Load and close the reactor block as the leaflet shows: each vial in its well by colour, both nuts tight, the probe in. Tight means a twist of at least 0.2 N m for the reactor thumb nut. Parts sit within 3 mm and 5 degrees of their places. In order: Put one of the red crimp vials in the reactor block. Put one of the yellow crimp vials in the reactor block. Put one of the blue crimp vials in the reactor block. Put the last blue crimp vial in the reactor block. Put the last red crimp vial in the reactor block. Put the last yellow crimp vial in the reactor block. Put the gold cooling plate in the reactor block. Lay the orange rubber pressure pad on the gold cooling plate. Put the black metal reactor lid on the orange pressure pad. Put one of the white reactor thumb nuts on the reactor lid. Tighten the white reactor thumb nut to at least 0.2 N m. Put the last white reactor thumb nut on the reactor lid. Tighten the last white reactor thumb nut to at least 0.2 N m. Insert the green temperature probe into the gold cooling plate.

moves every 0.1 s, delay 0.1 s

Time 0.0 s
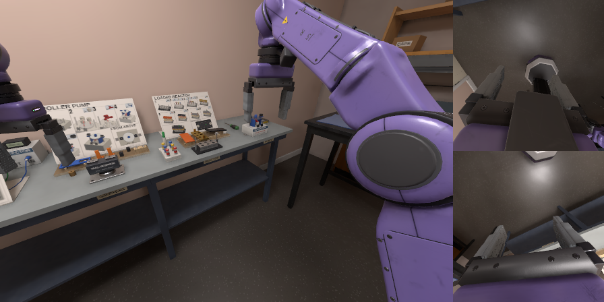C528 R529531352500600500403500474094e552520284 L402547318500600500597500526094e404525241 E485528

hold
R500499500 L500498500
R500495500e500495500 L500495500e500495500
R500489500e500489500 L500489500e500489500
R500483500e501481500 L500483500e499482499
R500477500e500477500 L500477499e500477500
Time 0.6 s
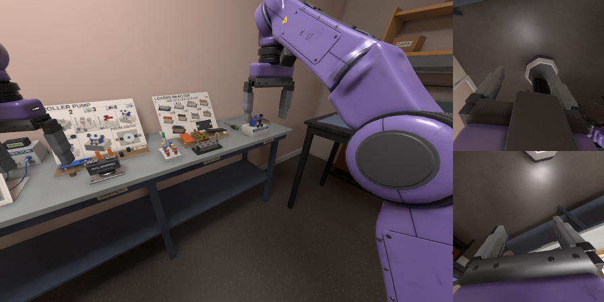C528 R529531352500600500403500474094e552520284 L402546318500600500597500526094e405524241 E485528

R500472500e497476502 L500472499e501474501
R500466500e494476502 L500467500e504472502
R500467500e495475502 L500468500e504471502
R500468500e497473500 L501469500e503471501
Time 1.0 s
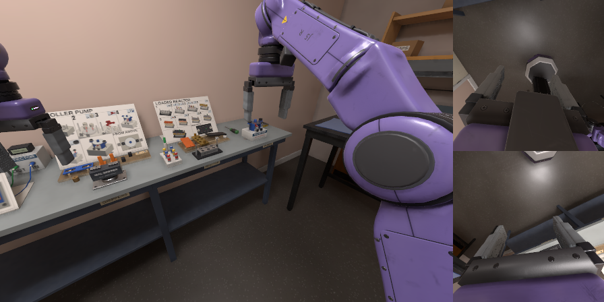C528 R529530352500600500403500475094e551521285 L402546318500600500597500526094e405525241 E485528

R501471500e500472500 L500472500e500472500
R500472500e501472500 L500472500e499472500
R500470500e500472500 L500471500e500472500
R500471500e500472500 L500471500e501472500
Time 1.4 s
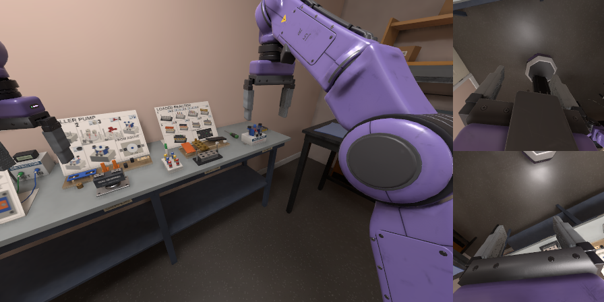C528 R529530352500600500403500474094e551520285 L402545318500600500597500526094e405523241 E485528

R500470500e500472500 L500471500e501472500
R500471500e501472500 L500472500e500472500
R500471500e501472500 L500472500e500472500
R500471500e500472500 L500471500e500472500
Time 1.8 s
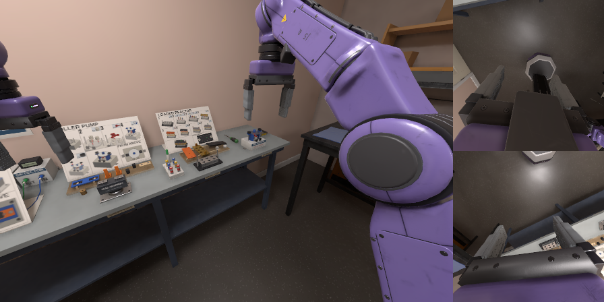C528 R529530352500600501403500474094e551520285 L402545318500600500597500526094e406523241 E485528

R500471500e500472500 L500471500e500472500
R500471500e500472500 L500471499e500472500
R500471500e500472500 L500472499e500472499
R500471500e500472500 L500472500e500472500
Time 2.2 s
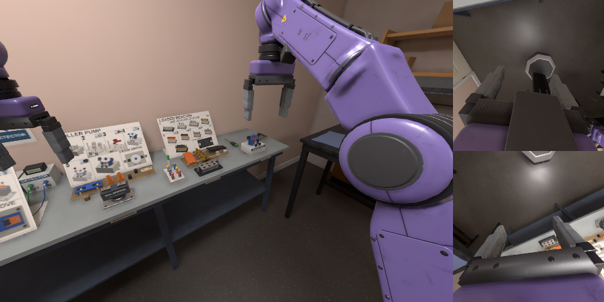C528 R529530352500600500403500474094e551521285 L402545318500600500597500526094e406524241 E485528

R500471500e500472500 L500471500e501472500
R500471500e500472500 L500471500e501472500
R500473500e501473501 L501473500e499472499
R500477500e505472499 L501477500e497474498
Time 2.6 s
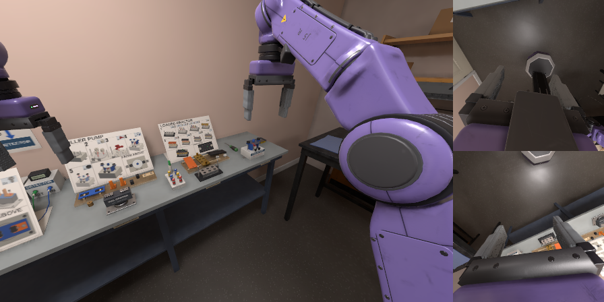C528 R529530352500600500403500474094e551520285 L402545318500600500597500526094e405523241 E485528

R500483500e506475498 L500483500e496479498
R500489500e505483498 L500489500e497487499
R500495500e501493499
hold
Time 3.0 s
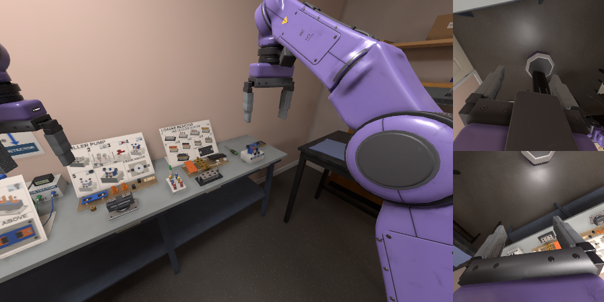C528 R529531352500600500403500474094e552520285 L402547318500600500597500526094e404525241 E485528

hold
hold
hold
hold
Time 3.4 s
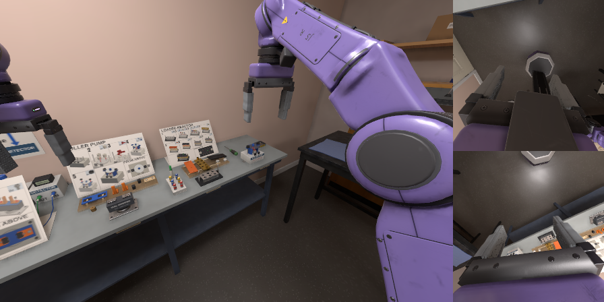C528 R529531352500600500403500474094e552520284 L402547318500600500597500526094e404525241 E485528

B505500494
L500500500 B516500483
B529499469
R501503506 L501502507 B541498456
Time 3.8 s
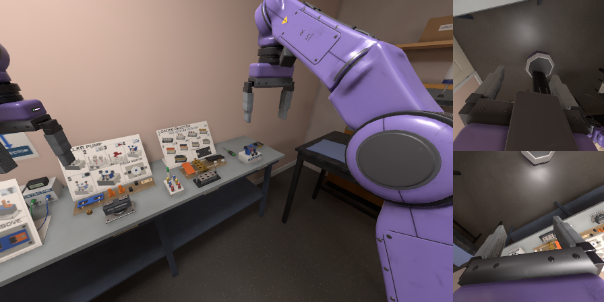C528 R529530352500600501403500474094e552521287 L402546318500600501597500526094e404525243 E485528

R502504509 B552497445
R503503506 B561497437
R503501503 B567496430
L502500501 B570495425
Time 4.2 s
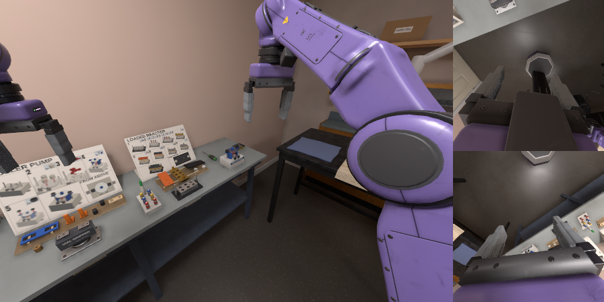C528 R529531352500600500403500474094e552520282 L402547318500600500597500526094e405525235 E485528

B571495423
B569495427
B566496431
B559496438
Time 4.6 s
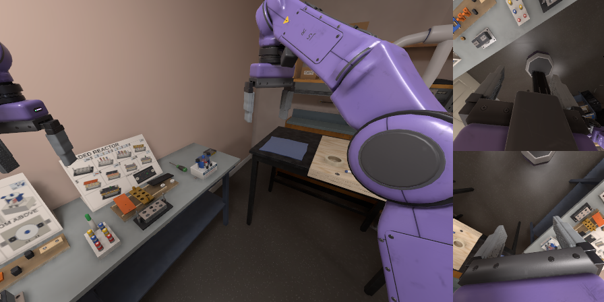C528 R529531352500600500403500474094e552520282 L403547318500600500597500526094e405525235 E485528

B550497448
L500498496 B539498458
B528499473
B515499486
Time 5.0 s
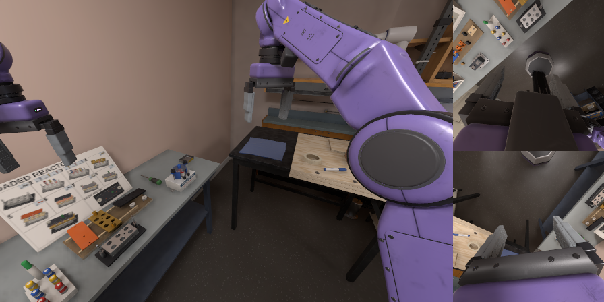C528 R529531352500600500403500474094e552520282 L402547318500600500597500526094e405525237 E485528

R498498495 L498498494 B507499500
B508500513
B517500526
R497500502 L498501500 B527500539
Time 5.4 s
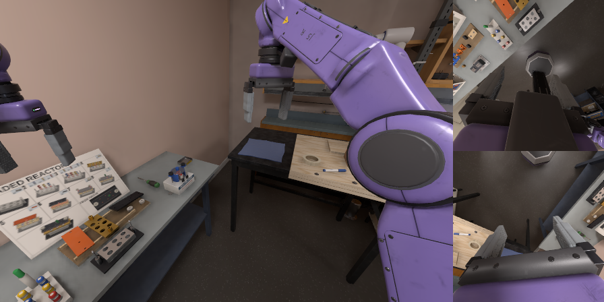C528 R529531352500600501403500474094e552521286 L402546318500600501597500526094e404525243 E485528

B536501552
B544502565
R496502503 B550503574
L496500498 B554504581
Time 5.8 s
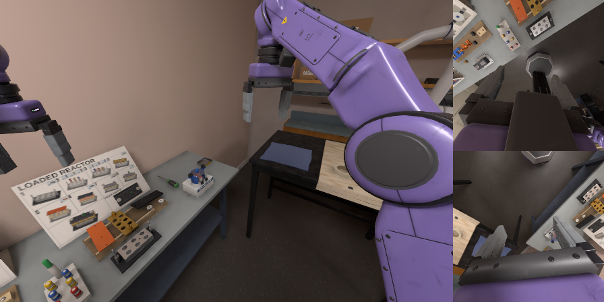C528 R529531352500600500403500474094e554521281 L402547317500600500597500526094e405525240 E485528

B557505586
R498499498 B559505588
B560505586
R499500501 B558505584
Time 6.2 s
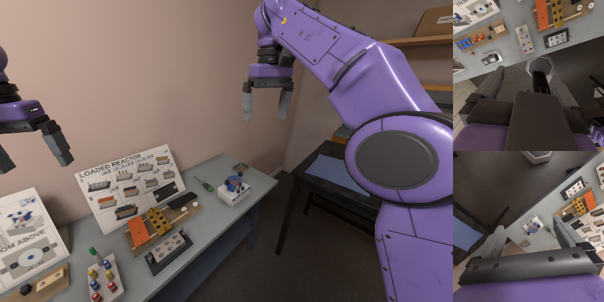C528 R529531352500600500403500474094e555521281 L402546317500600500597500526094e405525241 E485528

B556505580
B551504574
B546503565
B539503554
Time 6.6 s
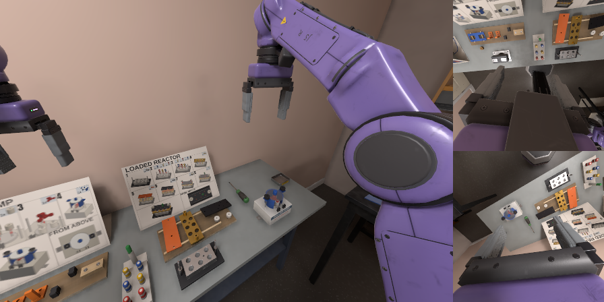C528 R528531352500600500403500474094e552521284 L402547317500600500597500526094e405525240 E485528

B531502544
R503499498 L503499499 B522502531
R504499498 B513501516
L504498498
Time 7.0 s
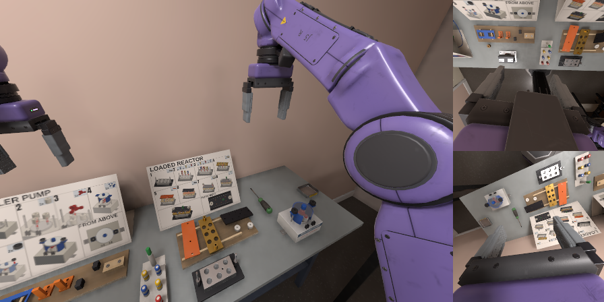C528 R529531352500600500403500474094e553521283 L402547317500600500597500526094e405525239 E485528

hold
R503499497
hold
hold
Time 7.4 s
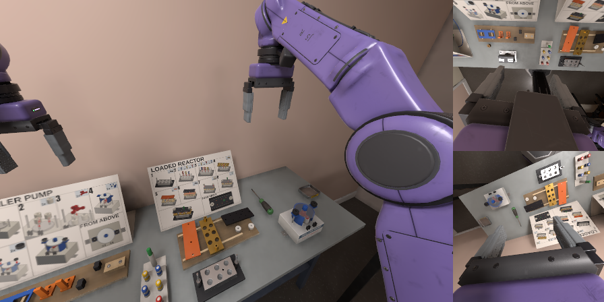C528 R529531352500600500403500474094e552520285 L402546318500600500597500526094e404525241 E485528

hold
hold
hold
hold
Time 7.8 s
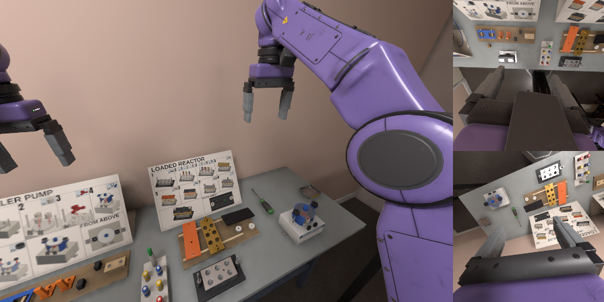C528 R529531352500600500403500474094e553520284 L402547318500600500597500526094e405525240 E485528

B500500500 E505507
E520530
E541562
E560592
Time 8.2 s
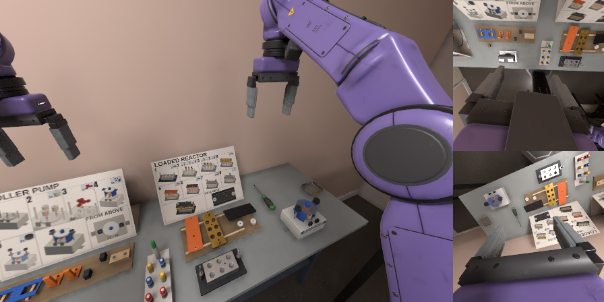C533 R536529351500600500402500480094e556518282 L408545324500600500598500521094e405523247 E488533

E569605
E563596
E544567
hold
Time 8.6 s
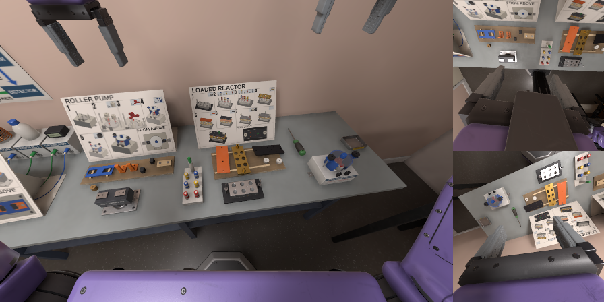C555 R567521343500600500400500506094e568510271 L436536350500600500600500495094e414514276 E503556

hold
hold
hold
hold
hold
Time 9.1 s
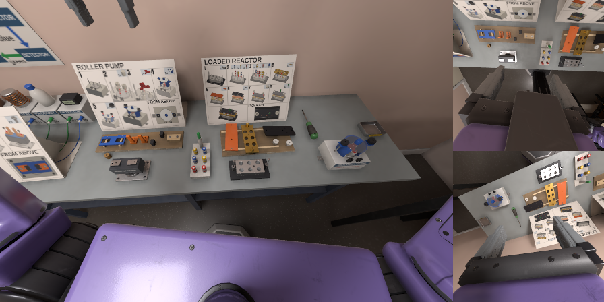C559 R571520341500600500400500509094e569509270 L440535353500600500600500491094e415513279 E505559

R504504498500495500500 L503506497500500500460
R508509496500489500500 L507514494500499500460
R517518491500477500500 L515529487500498500460
R523525488500468500500 L522542480500498500466
R530532484500459500500 L528554475500497500500e472509488
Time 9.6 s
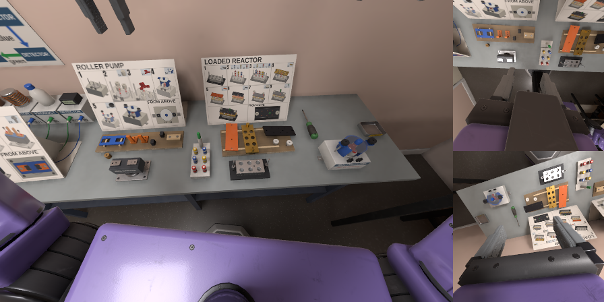C559 R574524339500600500400500493094e577506263 L443541350500600500600500493040e411514276 E505559

R532536483500454500500 L532560472500497500500e474512492
R534537483500452500500 L533563472500497500500e478512496
R534538484500451500500 L533564472500497499500e484511499
R534538484500452500500 L532565472500497499500e489509502
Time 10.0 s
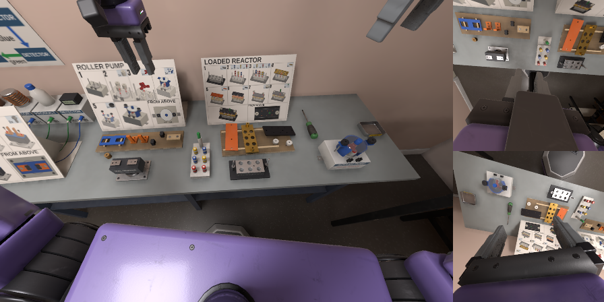C558 R584534335500600500415500448094e588506255 L452559342499600500600501496028e404517275 E505559

R534538483500452500500 L532565471500497499500e494508506
R534538482500452500500 L532564471500497500500e500507510
R534537482500452500500e546527482 L533564471500497500500e505506513
R534538483500452500500e550537485 L533564472500497499500e510505517
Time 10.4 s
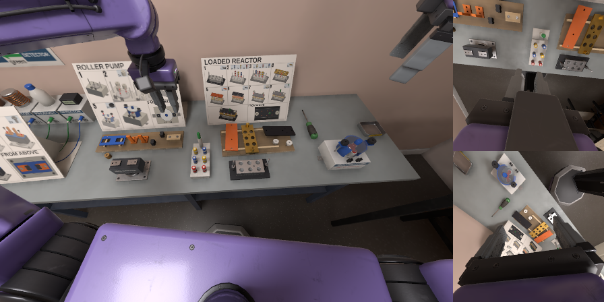C558 R597549328500600500464500407094e606512245 L464585331499600501600501500028e402520277 E505559

R535538484500452500500e552544487 L533564472500497499500e516503520
R535539484500452500500e546546487 L532563473500496499500e521503523
R534538483500452499500e541548487 L530562474e526503526
R533537483500452499500e536550487 L523557480500497499500e525506526
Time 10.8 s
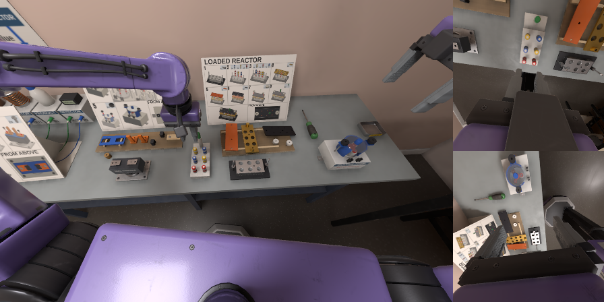C559 R609563322499600501521501402094e622528240 L475607321499600501600501504028e409521285 E505559

R532536483500453499500e531550488 L516549486e522508523
R529532485499458500500e524546490 L508536493
R524527488499465500500e517539492 L503525497
R517519491499476499500e511528495 L500513500
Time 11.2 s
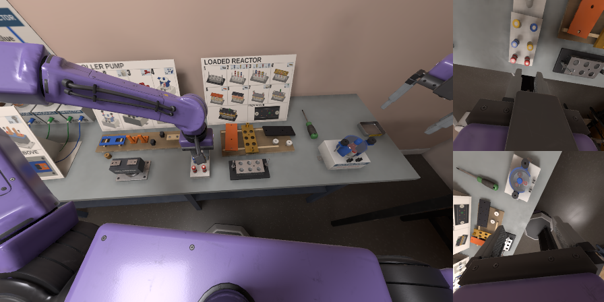C559 R619575317499600501569501428094e632545236 L481623316500600500600500506028e415523291 E505559

R511513494500484499500e507520496
L500500500500500500500
L500500500
R500500499499499500500
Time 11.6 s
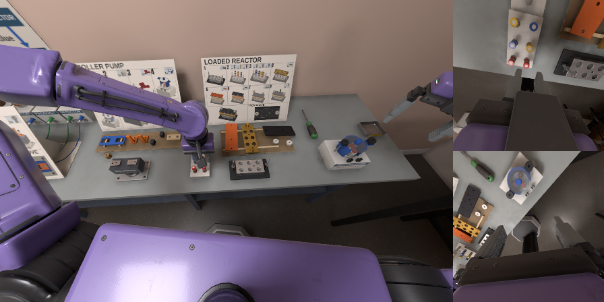C559 R623579315500600501582500442094e634550235 L481625316500600500600500506028e415524292 E505559

R500500500
hold
hold
L499505499
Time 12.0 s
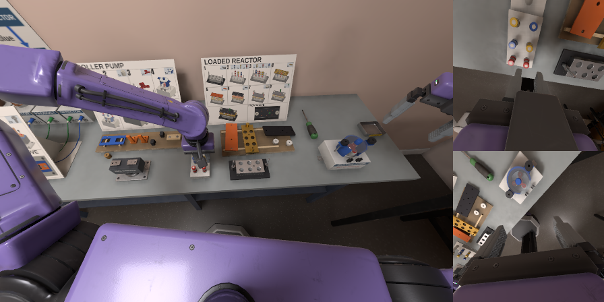C559 R624579315500600500582500443094e634549235 L481625316500600500600500506028e415524292 E505559

L498513498
L497526497
L496535497e509512515
R500500500 L497537498e510514516
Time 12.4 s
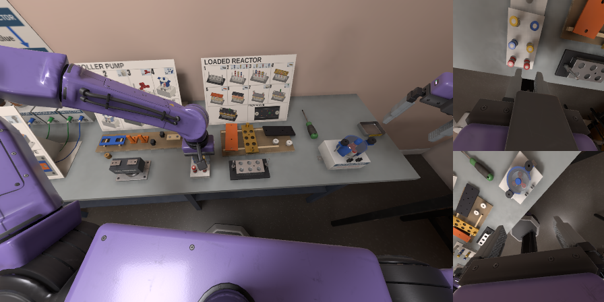C558 R623579315500600500582500443094e634549235 L480631316500600500600500506028e418526295 E505559

L498533498e510514515
L499524499
L500516499
L500509500
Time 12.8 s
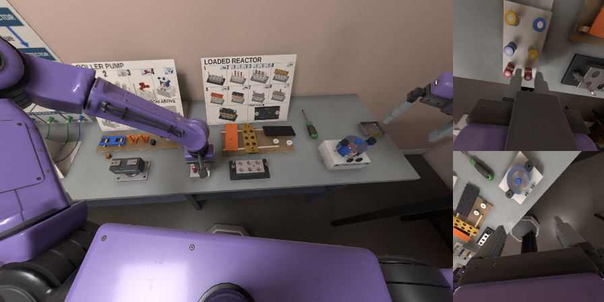C559 R624579315500600500582500443094e634549235 L480642315500600500600500506028e421530299 E505559

hold
hold
hold
L500499500500500500484
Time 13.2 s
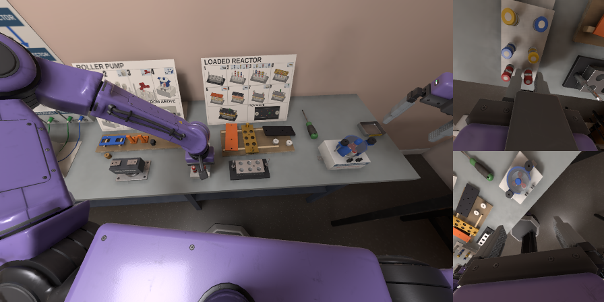C559 R624579315500600500582500443094e634549235 L480643315500600500600500506028e421530300 E505559

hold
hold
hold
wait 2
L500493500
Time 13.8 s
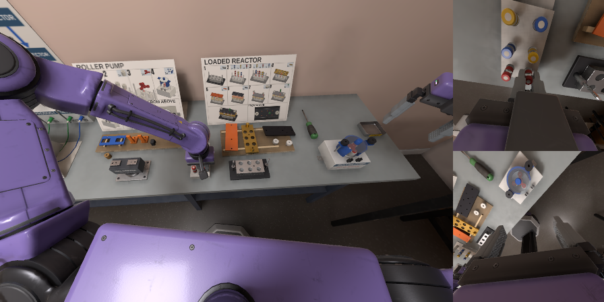C559 R624579315500600500582500443094e634549235 L480643315500600500600500506016e421530300 E505559

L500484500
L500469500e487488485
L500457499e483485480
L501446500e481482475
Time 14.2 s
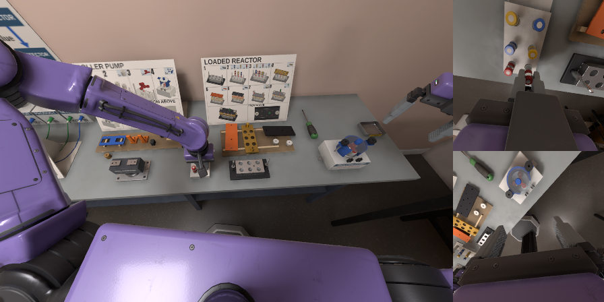C559 R624579315500600500582500443094e634549235 L480637315500600500600500506017e419528297 E505559

L504441500500500500506e485481475
L515446502
L530456505
L549473509
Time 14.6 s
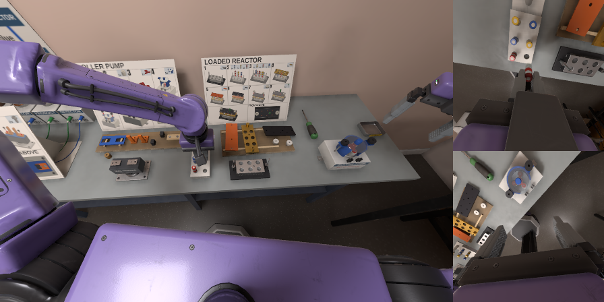C558 R624579315500600500582500443094e634549235 L484616316500600501600500506016e416520289 E505559

L564487513e556498519
L572497513e563505523
L570502513e561511521
L557510510e552513517
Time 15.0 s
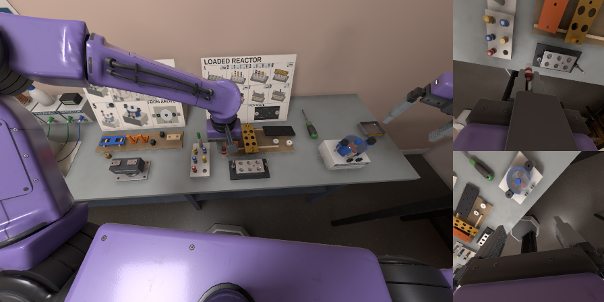C559 R623579315500600500582500443094e633549235 L506613320499600500600501506016e436520295 E505559

L542519507
L524522504
L511519503
L503512502
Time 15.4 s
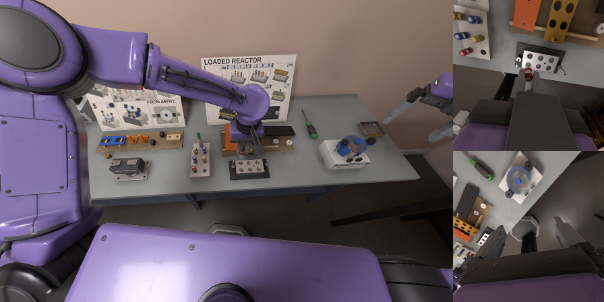C559 R624579315500600500582500443094e633549235 L518619322500600500600500506016e447525299 E505559

hold
hold
hold
L499506500
L499514501
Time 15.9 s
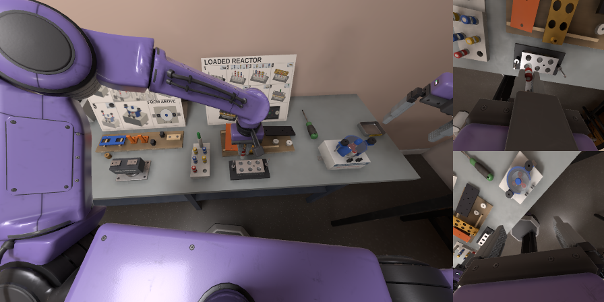C558 R624579315500600500582500443094e634549235 L518620322500600501600500506016e448525299 E505559

L499525501
L500530501e508514509
L500527500e507514509
L500521500
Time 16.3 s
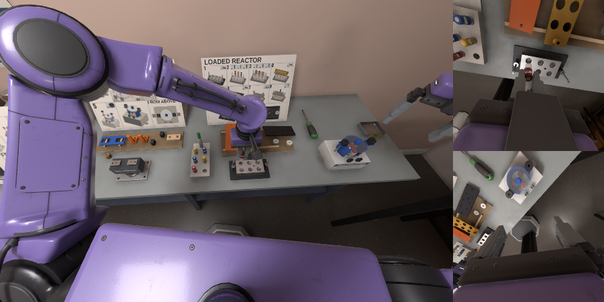C559 R624579315500600500582500442094e634549235 L518627323500600500600500506016e450528301 E505559

L500514500
L499511500
L499512499
L499513499
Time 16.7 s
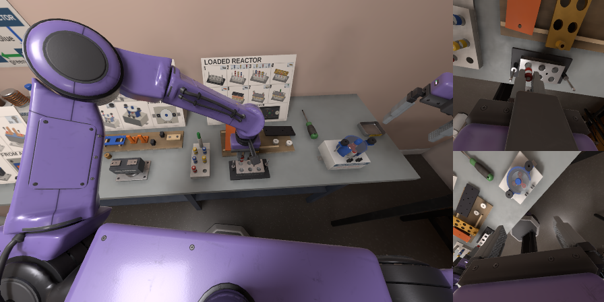C559 R624579315500600500582500443094e634549235 L518633323500600500600500506016e451531303 E505559

L500514500
L500512501
hold
hold
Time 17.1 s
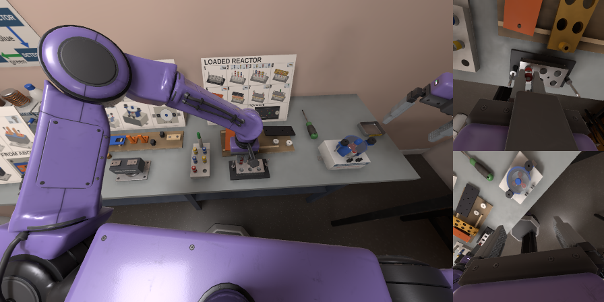C559 R624579315500600500582500443094e634549235 L518639323500600500600500506016e453533304 E505559

hold
L500501500499499500510
L500501500499499500509
hold
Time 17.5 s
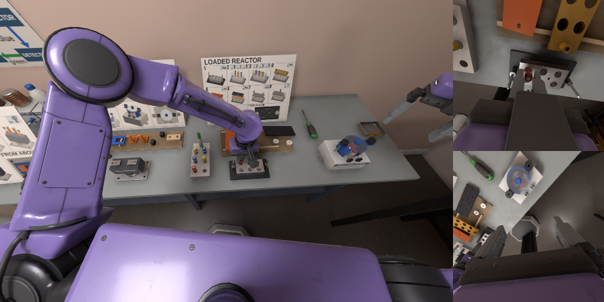C559 R624579315500600500582500443094e634549235 L518639323500600500600500507025e453534304 E505559

hold
L500498499
L500492499
L500483500
L499467500e488486493
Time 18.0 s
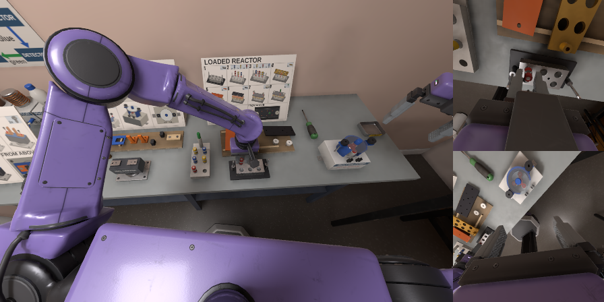C559 R624579315500600500582500443094e634549235 L518638322500600500600500507025e453532304 E505559

L496454501500501500503e482480489
L485450501e472478487
L470456502e463479486
L450472504e451484487
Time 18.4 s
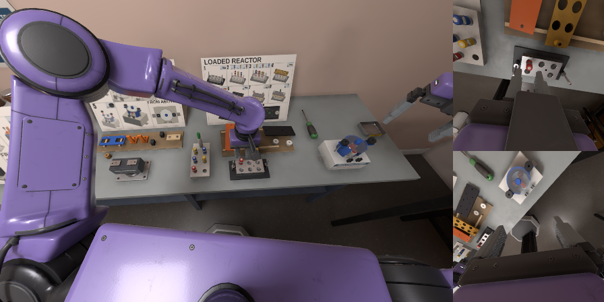C559 R624579315500600500582500443094e633549235 L516625323500600500600500506028e447527301 E505559

L435486505e442490486
L427496506e438496485
L428501506e440501484
L441510504e453506489
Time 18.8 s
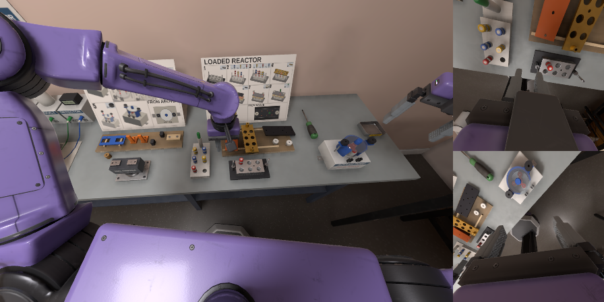C559 R624579315500600500582500442094e634549235 L494617325501600500600499506028e424523294 E505559

L456519503e468509495
L475522501e485509501
L488519501e495507504
L496511500
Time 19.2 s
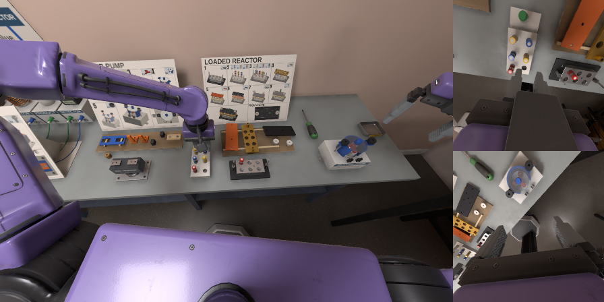C558 R624579315500600500582500443094e634549235 L480623326501600500600499506028e415526294 E505559

hold
hold
hold
L500500500
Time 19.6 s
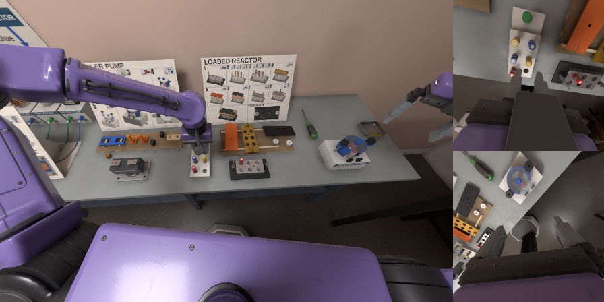C558 R624579315500600500582500443094e634549235 L479625326500600500600500506028e415526294 E505559

L500501500
L500506501
L500514501
L500527502
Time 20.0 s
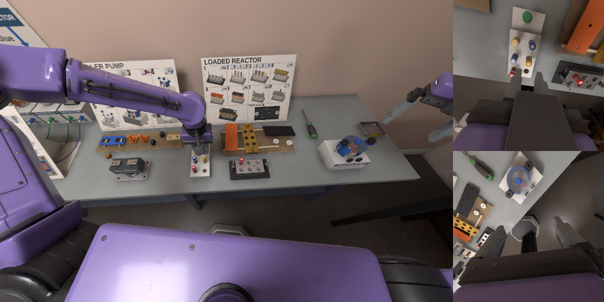C559 R624579315500600500582500443094e634549235 L479626326500600500600500506028e415526294 E505559

L500537502e510515516
L500539501501501500500e510517517
L500534501e508516514
L500525500
